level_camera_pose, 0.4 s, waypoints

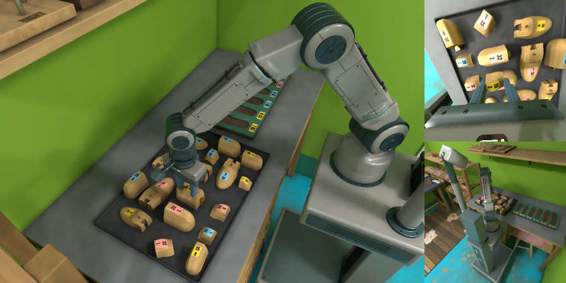R -73 686 496, 1 100 0, -82 1 57, 38. Base. Camera 802, 0 71 71, 100 0 0
R482671374501600500418501557038 B500500500

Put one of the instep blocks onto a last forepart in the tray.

R456675365500600500419500558035
